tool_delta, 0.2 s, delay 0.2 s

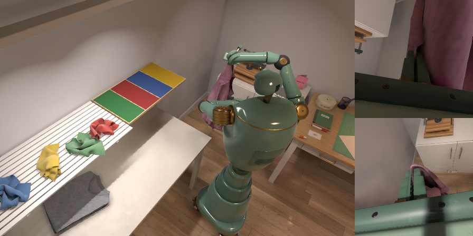R 455 936 1563, 16 57 80, 95 14 -29, 3. L 507 1325 1560, -20 57 79, -97 0 -24, 3. Base. Camera 2302, 5 70 71, 100 -8 0

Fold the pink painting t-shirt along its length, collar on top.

R468505523500500500502 L534500523500500500502 B500500500
